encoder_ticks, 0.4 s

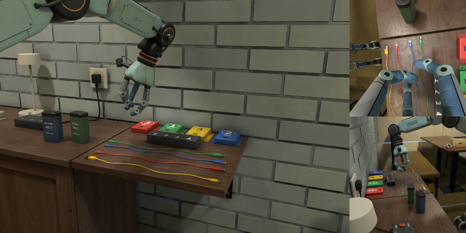R joints 21 50 48 22 88 20, 577 -134 937, -12 38 -92, 69 -63 -35, 27, tips 0 12 127, 23 13 147, -23 13 147. Torso joints 230. Base. Camera -288 -491 1159, 94 22 -26, 23 -97 1
2282,2616,2596,2297,3053,2274,27,0,12,127,23,13,147,-23,13,147,230,0,0,2048

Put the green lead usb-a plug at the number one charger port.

2272,2535,2715,2209,2963,2119,27,0,11,129,23,13,147,-23,14,147,230,0,0,2048
